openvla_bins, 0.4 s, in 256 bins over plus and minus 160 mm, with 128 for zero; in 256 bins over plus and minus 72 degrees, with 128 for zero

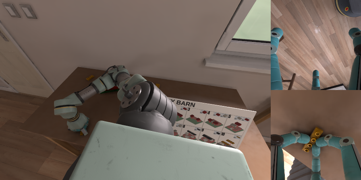R -303 234 655, 0 68 74, 98 -14 13, 11, tips 0 -23 133, 7 5 134, -8 5 133. L -156 704 -221, 0 68 73, 21 -72 66, 142, tips 0 82 147, 71 -41 147, -71 -41 147. Base. Head -78 47. Camera 1402, 0 -68 -73

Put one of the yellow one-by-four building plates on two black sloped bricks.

135 75 103 128 121 121 0 128 132 126 122 125 124 134 125 123 128 128 128 128 128 128 255 128 128 128 128 128 128 128 128 128 128 128 128 128 128
